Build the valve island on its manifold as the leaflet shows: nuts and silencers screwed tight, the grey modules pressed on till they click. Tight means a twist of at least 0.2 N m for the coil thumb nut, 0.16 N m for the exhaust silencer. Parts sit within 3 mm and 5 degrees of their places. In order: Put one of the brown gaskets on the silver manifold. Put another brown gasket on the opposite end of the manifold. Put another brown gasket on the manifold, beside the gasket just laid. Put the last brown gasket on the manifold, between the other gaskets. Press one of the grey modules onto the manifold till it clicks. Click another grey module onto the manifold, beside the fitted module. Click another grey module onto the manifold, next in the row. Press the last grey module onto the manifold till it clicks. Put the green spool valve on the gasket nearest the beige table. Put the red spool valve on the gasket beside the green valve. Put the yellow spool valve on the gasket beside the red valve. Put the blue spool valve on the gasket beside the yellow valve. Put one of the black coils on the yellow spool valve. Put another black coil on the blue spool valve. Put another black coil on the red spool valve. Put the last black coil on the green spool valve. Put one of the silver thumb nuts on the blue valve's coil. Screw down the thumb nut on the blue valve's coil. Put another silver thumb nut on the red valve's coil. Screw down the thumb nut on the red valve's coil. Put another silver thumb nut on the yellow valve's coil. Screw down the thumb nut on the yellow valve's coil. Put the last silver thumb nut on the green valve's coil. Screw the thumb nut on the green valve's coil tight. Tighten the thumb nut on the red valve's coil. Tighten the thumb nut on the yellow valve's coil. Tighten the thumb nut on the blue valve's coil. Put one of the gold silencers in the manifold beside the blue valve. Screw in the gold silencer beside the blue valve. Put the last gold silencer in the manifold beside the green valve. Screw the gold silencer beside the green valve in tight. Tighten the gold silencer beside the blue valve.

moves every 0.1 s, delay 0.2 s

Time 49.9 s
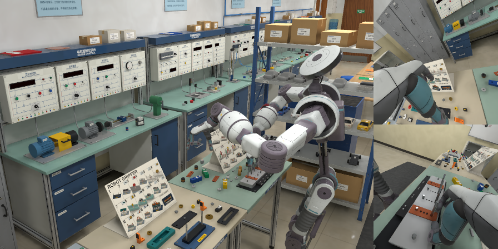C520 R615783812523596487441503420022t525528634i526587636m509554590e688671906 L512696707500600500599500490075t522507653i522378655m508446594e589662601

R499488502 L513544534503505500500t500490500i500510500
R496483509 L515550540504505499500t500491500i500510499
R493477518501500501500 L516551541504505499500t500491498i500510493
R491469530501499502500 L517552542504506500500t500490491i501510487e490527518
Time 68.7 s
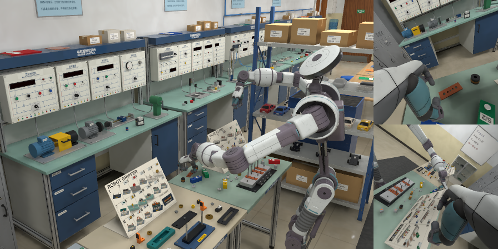C520 R590696890500600500446500416022t524529633i525588635m509554592e712644910 L495781794510598519591499459023t524472633i525411635m509446593e559699668

L501505501500499501500
hold
hold
hold
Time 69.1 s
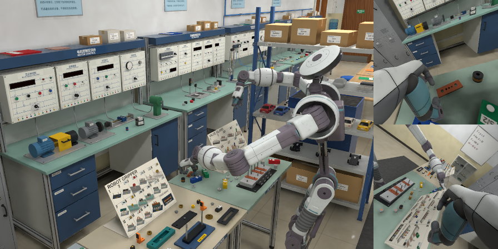C520 R590695890500600500446500416022t524529633i525588635m509554592e712644910 L495785794508598519593500463023t524472633i525411635m509446593e560703670

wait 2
L500501501
L499502502
L499503503
L499504503500500501500
L500505502
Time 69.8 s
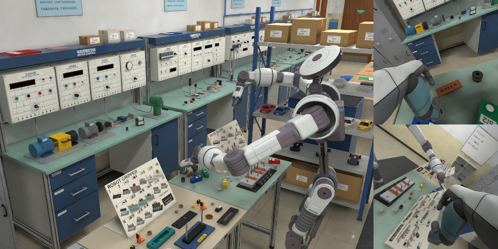C520 R590695890500600500446500416022t524529633i525588635m509554592e712644910 L495786794508598519593500463023t524472633i525411635m509446593e561703671

L500505501
L499504501
L499504501
L500504500
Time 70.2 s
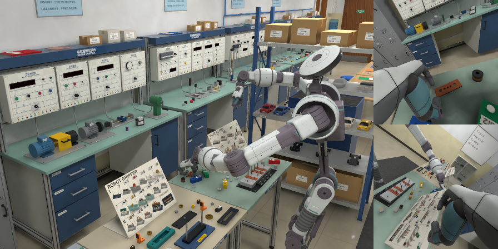C520 R590695890500600500446500416022t524529633i525588635m509554592e712644910 L495788795507598519593500463023t524472633i525411635m509446593e561705672

hold
L500502500
L500502500
L500503500
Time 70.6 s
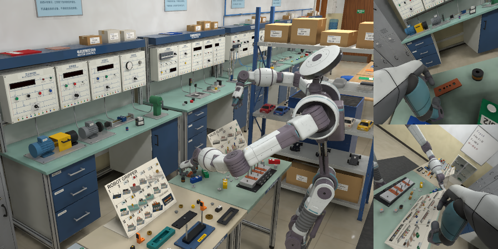C520 R590695890500600500446500416022t524529633i525588635m509554592e712644910 L495789795507598519593500463023t524472633i525411635m509446593e561705673

L500503499
hold
L500503500
L500500500t500500501
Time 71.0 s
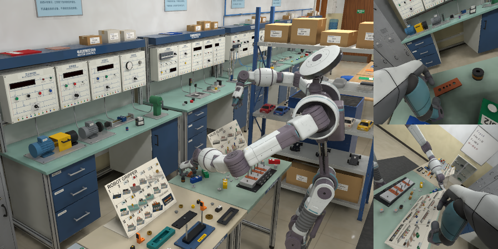C520 R590695890500600500446500416022t524529633i525588635m509554592e712644910 L495790795507598519593501463023t524472633i525412635m509446593e561706673

Li500500501
hold
hold
hold
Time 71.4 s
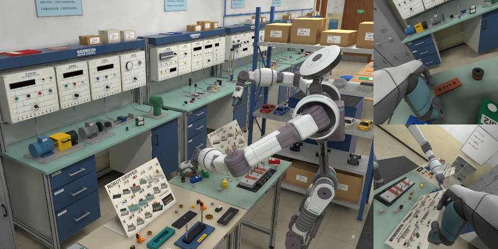C520 R590696890500600500446500416022t524529633i525588635m509554592e712644910 L495790795507598519593500463023t524472633i525412635m509446593e561706673

hold
Lt500498500i500503500
Lt500495500i501505500
Li501505500
Li501505500
Li500505500
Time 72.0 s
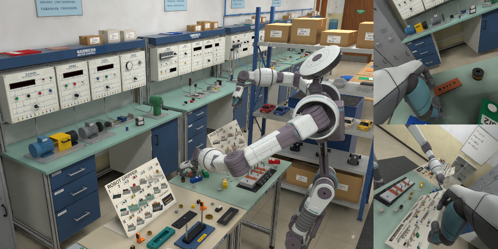C520 R590695890500600500446500416022t524529633i525588635m509554592e712644910 L495790795507598519593500463018t524469633i526416635m509446593e561706673

Lt500498500i500505500
Lt500498500i500505500
Lt500497500i501505500
Lt500501500i500501500
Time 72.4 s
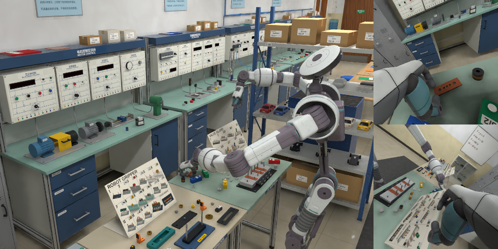C520 R590695890500600500446500416022t524529633i525588635m509554592e712644910 L495790795507598519593500463011t524466633i526422636m509446593e561706673

Lt500498498i500503498m500500498
Lm500500497
Lt500496499i501504499m500500496
hold
Lt500496499i501505498m500500497
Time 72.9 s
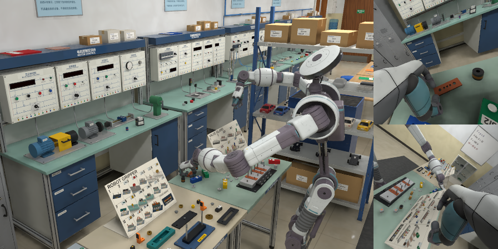C520 R590695890500600500446500416022t524529633i525588635m509554592e712644910 L495790795507598519593500463011t524465633i526423635m509445590e561706673

Lm500500497
L501497500m500500496
L504487500500503500500
L508472500500506500500
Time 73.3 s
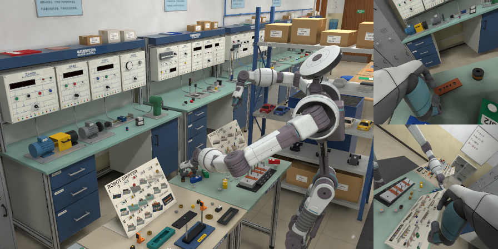C520 R590695890500600500446500416022t524529633i525588635m509554592e712644910 L495790795507598519593500463010t524465633i526423636m509445586e561706673

L512457500500510500500m500500499
L517449500500513499500t500495498m500500499e491470481
L523445500500515499500i501506498e490467479
L530446500500517499500t501494498m500500499e492468478
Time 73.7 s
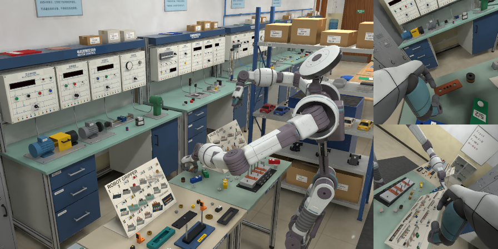C520 R590695890500600500446500416022t524529633i525588635m509554592e712644910 L499777795509598518589501454010t524465634i526423635m509445584e560701668

L541454500500519499500t501494497i501507497e496474478
L549463500500520499500t501492497i501508497e499478479
L557475499500520498500e501485482
L563488498500520498500t501491496i502509496e502491484
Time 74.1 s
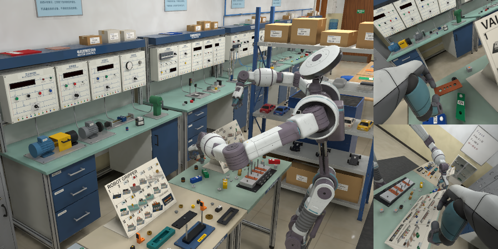C520 R590695890500600500446500416022t524529633i525588635m509554592e712644910 L513756795512598516575501434010t525465634i526423636m509445583e557689659

L565495499500520498500t501490496i502510495e503495487
L564497500500520498500e503497491
L565499500500520498500e502499494
L565500499500519498500t501489496i502511495m500499498e501500496
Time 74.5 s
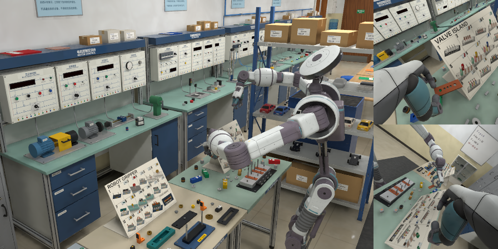C520 R590695890500600500446500416022t524529633i525588635m509554592e712644910 L539752794516598511553501415010t525465634i527423636m509445583e558685652

L565500499500519498500t501488495i502512494e500501499
L565499499500520499500e500501502
L566499499500520499500t501487495i502513494m500500499e499502506
L566500499500519498500e497503509
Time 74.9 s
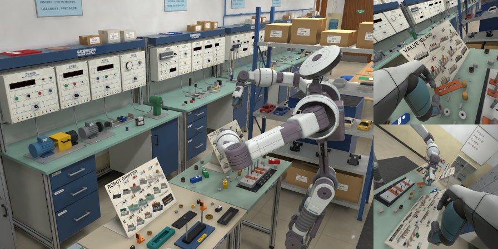C520 R590695890500600500446500416022t524529633i525588635m509554592e712644910 L566751793519598506529500404011t525465634i527423636m509444581e559685650

L564501500500520498500t501486494m500500498e496504513
L557503500500522499500e495504517
L539506501500524499500e494500520
L522512501500525499500e493498522
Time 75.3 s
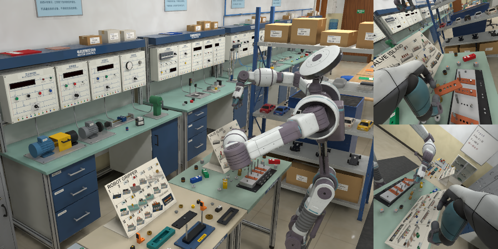C520 R590696890500600500446500416022t524529633i525588635m509554592e712644910 L592752792520598501501500400011t524465634i526423636m509444580e558686653

L509515502500525499500e493499522
L503515501500524499500
L500512501499520499500
L500510501499516499500
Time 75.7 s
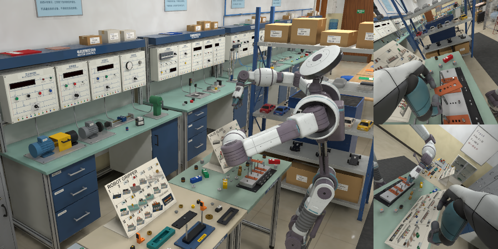C520 R590696890500600500446500416022t524529633i525588635m509554592e712644910 L601757792519598494466500406011t524465634i526423636m509444579e555686662

L500508501500512499500
L501505501500508500500
L500502500500504500500
Lt501490496i502509495m500499499
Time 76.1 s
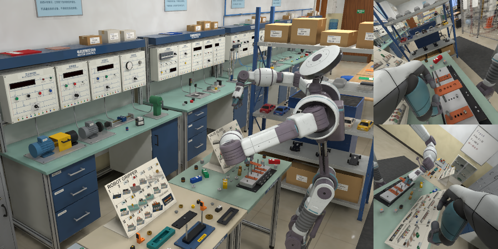C520 R590695890500600500446500416022t524529633i525588635m509554592e712644910 L601761792518598489446501416011t524465634i526423636m509444579e554688668

Lt500493497i501507497
hold
hold
Lt501493497
